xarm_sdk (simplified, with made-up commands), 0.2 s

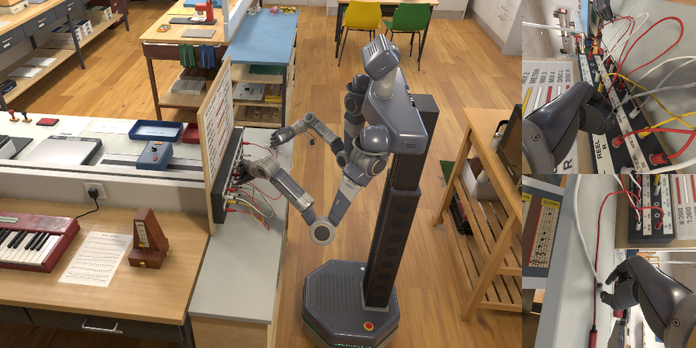R 461 -414 24, 64 -32 -70, 56 82 13, 6, tips 15 32 124, 16 63 125, 6 43 73, -10 40 65, -21 39 59. L 560 92 174, 67 2 -74, -2 100 0, 3, tips 13 -35 124, 16 -60 126, 7 -45 63, -10 -43 56, -22 -42 50. Base. Camera 316 1390 1222, 9 -79 -61, -99 -11 -1
right.set_servo_cartesian([461.2, -414.3, 24.2, 169.8, 44.7, 138.7])
right.set_gripper_position(53)
right.move_thumb(15.4, 32.3, 123.8)
right.move_index(15.6, 63.0, 124.7)
right.move_middle(6.0, 43.4, 73.4)
right.move_ring(-9.5, 40.0, 65.5)
right.move_little(-21.0, 38.8, 59.1)
left.set_servo_cartesian([559.9, 92.3, 173.8, 179.7, 42.0, -178.9])
left.set_gripper_position(23)
left.move_thumb(13.4, -34.8, 124.2)
left.move_index(15.9, -59.8, 125.8)
left.move_middle(6.7, -45.1, 62.5)
left.move_ring(-10.1, -43.3, 55.8)
left.move_little(-21.7, -41.9, 50.4)
base.move(0.0, 0.0, 0.0)

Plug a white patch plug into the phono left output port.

right.set_servo_cartesian([462.1, -414.6, 12.5, 169.9, 44.7, 138.7])
right.set_gripper_position(77)
right.move_thumb(14.4, 29.3, 124.8)
right.move_index(14.6, 64.0, 125.7)
right.move_middle(6.3, 43.4, 74.7)
right.move_ring(-9.5, 40.0, 66.2)
right.move_little(-21.2, 38.8, 60.0)
left.set_servo_cartesian([560.2, 93.0, 173.2, 179.7, 42.5, -179.4])
left.set_gripper_position(62)
left.move_thumb(13.4, -30.9, 124.2)
left.move_index(15.9, -62.8, 125.8)
left.move_middle(6.7, -45.2, 62.5)
left.move_ring(-10.2, -43.5, 55.7)
left.move_little(-22.0, -41.9, 50.2)
base.move(0.1, 0.0, 0.0)
